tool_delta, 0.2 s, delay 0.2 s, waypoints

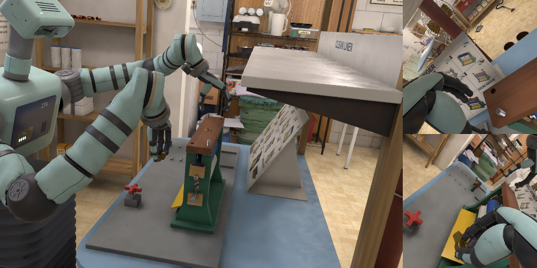R -78 309 778, -1 100 1, 35 0 94, 8, tips 13 27 105, 18 50 106, 4 46 105. L 59 248 1046, 1 100 2, -99 1 -11, 58, tips 13 -3 104, 18 -75 105, 3 -73 105. Base. Camera 504, 2 30 95, 100 -8 0

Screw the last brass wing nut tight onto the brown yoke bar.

R454518430500499503492t502515495i499488496m500498499 L412481551499500489493t500496500i500504500m500501500 B500500500
